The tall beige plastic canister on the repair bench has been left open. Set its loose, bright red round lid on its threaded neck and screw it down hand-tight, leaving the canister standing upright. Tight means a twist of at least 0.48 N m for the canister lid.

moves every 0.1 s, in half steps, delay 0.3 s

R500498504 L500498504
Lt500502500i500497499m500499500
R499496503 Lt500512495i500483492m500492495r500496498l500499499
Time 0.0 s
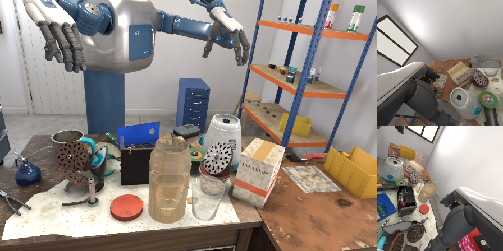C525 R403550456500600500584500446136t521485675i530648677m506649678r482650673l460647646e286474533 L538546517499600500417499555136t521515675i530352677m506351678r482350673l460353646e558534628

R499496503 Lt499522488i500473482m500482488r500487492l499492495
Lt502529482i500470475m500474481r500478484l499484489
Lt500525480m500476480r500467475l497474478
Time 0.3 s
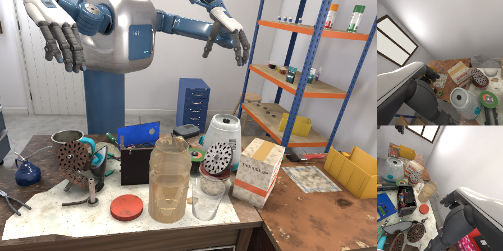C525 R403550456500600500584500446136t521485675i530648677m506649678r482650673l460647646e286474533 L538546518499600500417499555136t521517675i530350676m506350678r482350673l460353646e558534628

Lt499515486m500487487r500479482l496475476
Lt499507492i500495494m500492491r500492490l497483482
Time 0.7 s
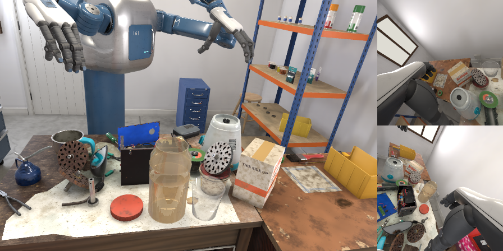C525 R403550456500600500584500446136t521485675i530648677m506649678r482650673l460647646e286474533 L538546518499600500417499555136t522549655i530318652m506322656r482320652l459334632e558534628

R506512500500502500500 L495502493494500502500t500496502i500507507m500505506r500504506l502506508e500500500
R516532492500504500500 L490510478488502507500t500492505i500510510m500510510r500510511l503510512e502500506
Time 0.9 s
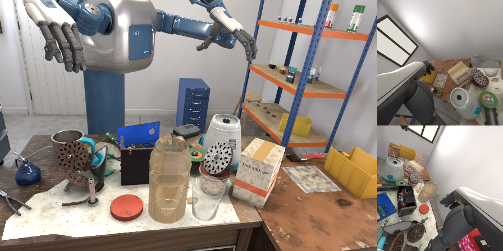C525 R403550456500600500584500446136t521485675i530648677m506649678r482650673l460647646e286474533 L538546518499600500417499555136t521552650i530316649m506319652r482318647l456323619e558534628

R529556485500508500500 L483518461479504512500t500491509i500512511m500512511r500512511l503511511e508496516
R538574477498510501500 L480526448472504517500t500489510i500511510m500511510r500512510l502505505e510504520
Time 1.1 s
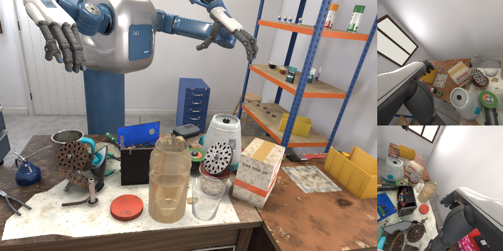C525 R403550456500600500584500445136t521485675i530648677m506649678r482650673l460647646e287474532 L538546517499600500417499555136t521552649i530317649m505316650r482316645l456323619e558534628

R542584476498510501500 L479532444468504518500t500488510i500505505m500505505r500505505l501504504e502540510
R544582475497512499500 L476530443467504519500t500496504i500505504m500505504r500504504e495564504
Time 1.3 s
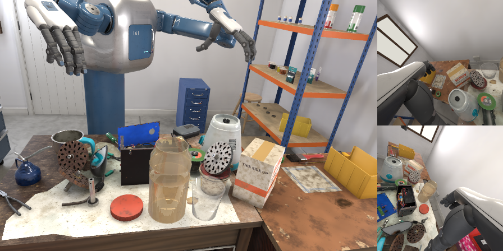C525 R406555455500600501583501444136t521485675i530648677m506649678r482650673l460647646e290471528 L537548514496600494417500556136t521547653i530323656m506324658r482323653l459330628e558533629

R543584478497512497500 L474532441467504519500i500503503m500503502e489576500
R543584478497510497500 L474532441467504519500t500501499i500503502e487578500
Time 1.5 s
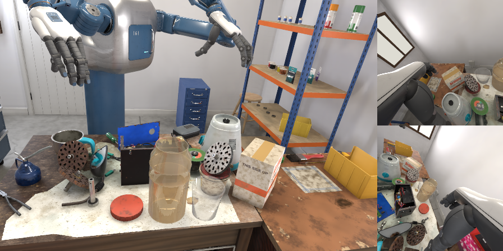C525 R410564452499600501580501441136t521484675i530648677m506649678r482650673l460647646e295469520 L534551507490598485418500557136t521540660i530330663m506330664r482330659l460334631e559536630

R542584476497510499500 L474532441465504520500t500499500e483584500
R542584476496512500500 L474532441465504520500t500497500e482582503
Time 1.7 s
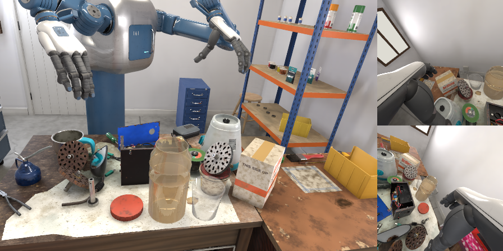C525 R413571449499600501578502438136t521484675i530649677m506649678r482650673l460647646e298468516 L532553501485596477419501558136t521535664i530331664m506331665r482331660l460336633e559540630

R542584476496512500500 L476534441467504519500t500500501i500501500e477582500
R542582476497512499500 L476534441467504519500t500495503i500503502m500502501
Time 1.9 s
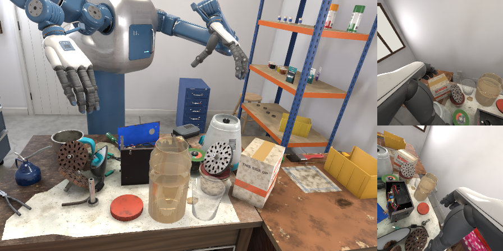C525 R419583446500600501575501434136t521484675i530649677m506649678r482650673l460647646e305474503 L528558492476590465420502560136t521537663i530334666m506334666r482333662l460336634e556551630

R544584475497512499500 L474534441465502520500t500498501i500500501m501500500
R544584475496510500500 L473536440465502520500t500499500i500499500m500499500
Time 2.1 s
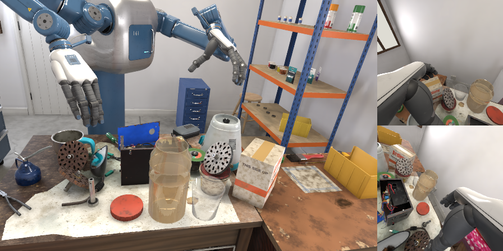C525 R424592443499600501572501431136t521484675i530649677m506649678r482650673l460647646e307483495 L525561485469584455421504561136t522533664i530334666m506334667r482333662l460336634e554559630

R546582474496510500500 L473536440465502520500t500501499m500499500
R548580474497510499500 L474538437467502519500e449580483
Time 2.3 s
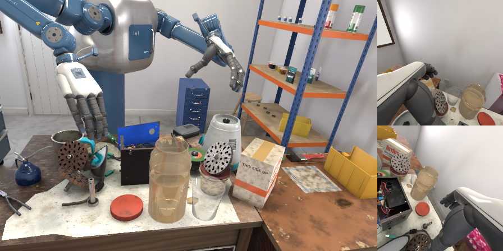C525 R428601440500600502569501428136t521484675i530649677m506649678r482650673l460647646e310493487 L522564478463576447422505562136t521533665i530336667m506335667r482333662l460336634e551567629

R550580473497510499500 L470542432467502519500e442576477
R553576470496510500500 L468544426467502519500e430574466
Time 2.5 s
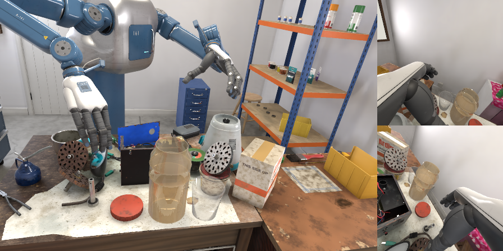C525 R433610437500600501566501425136t521484675i530649677m506649678r482650673l460647646e314504481 L519567470457567439422507563136t521532665i530335666m506334667r482333662l460336634e546576628

R558570466496508500500 L467550423470502516500e422566457
R564564461497508499500 L467552423473500514500e426548451
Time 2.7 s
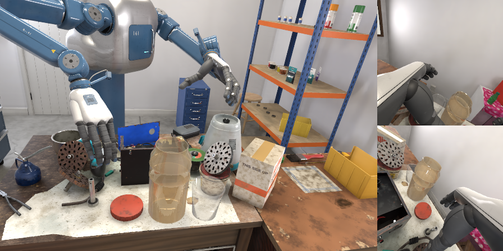C525 R438619434500600501564501423136t521484675i530649677m506649678r482650673l460647646e318515476 L517571463452557433423509563136t521533665i530335666m506334667r482333662l460336634e541582626

R568558460497506499500 L465554423481498511500e445516444
R568556460496504500500 L466556425e462484437
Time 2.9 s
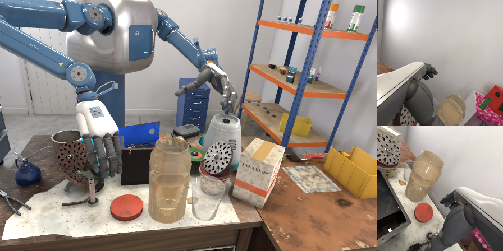C525 R444628430500600501561501421136t521484675i530649677m506649678r482650673l460647646e323526472 L513575454447546429424511564136t522533665i530335666m506334667r482333662l460336634e534588622

R555552469496504500500 L469546435494496502500e468472437
R532548484 L475536452e470478447
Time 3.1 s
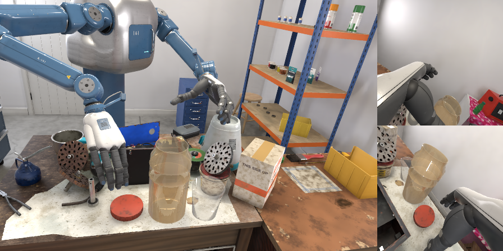C525 R451635426500600502559501419136t521484675i530649677m506649678r482650673l460647646e330538469 L509581445444537426424512564136t521533665i530335666m506334667r482333662l460336634e530590617

R513534495 L485522471e475484462
R503518501 L493510488e485488476
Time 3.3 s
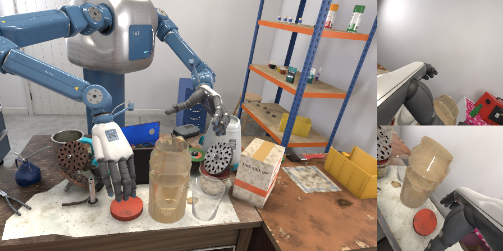C525 R458641421500600501558501418136t521484675i530649677m506649678r482650673l460647646e336547468 L505587436443535425424513564136t521533665i530335666m506334667r482333662l460336634e527586611

L497500497e492488484
R501500502 Le498488488
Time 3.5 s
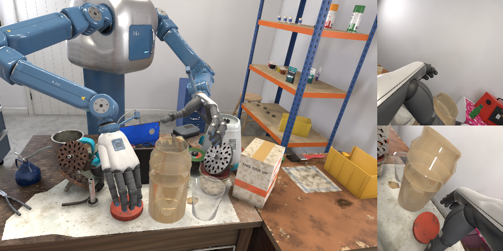C525 R461647420499600501557501418136t521484675i530649677m506649678r482650673l460647646e338551468 L503591431443534425424513563136t521533665i530335666m506334667r482333662l460336634e525584607

R501498502
hold
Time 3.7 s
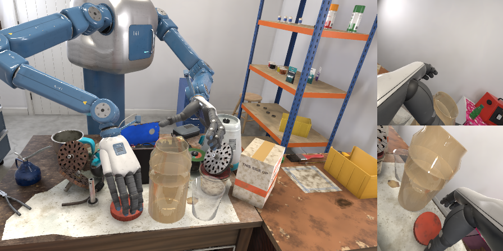C525 R461648419500600500557500418136t521484675i530649677m506649678r482650673l460647646e338551468 L503592430444534424423513563136t521533665i530335666m506334667r482333662l460336634e525584607

hold
hold
